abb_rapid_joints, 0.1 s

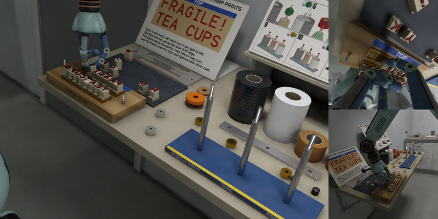R joints -16 23 108 -14 54 112, 389 76 68, -17 -21 -96, 9 -98 20, 26, tips 0 28 102, 16 8 146, -16 7 146. Torso joints 230. Base. Camera -232 -695 589, 66 50 -56, 66 -74 11
MoveAbsJ [-15.9,22.8,107.7,-14.3,53.9,111.8], vmax, fine, tool0;
g_MoveTo 26.4;
Set_thumb [0.0,28.5,102.3];
Set_index [15.6,8.2,145.9];
Set_middle [-16.0,7.2,146.3];
Set_torso [230.0];
Set_base [0.0,0.0,0.0];

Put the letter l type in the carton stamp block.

MoveAbsJ [-13.4,20.9,110.4,-10.2,49.1,106.6], vmax, fine, tool0;
g_MoveTo 11.2;
Set_thumb [0.0,28.4,102.3];
Set_index [6.3,6.7,142.5];
Set_middle [-6.2,5.7,142.8];
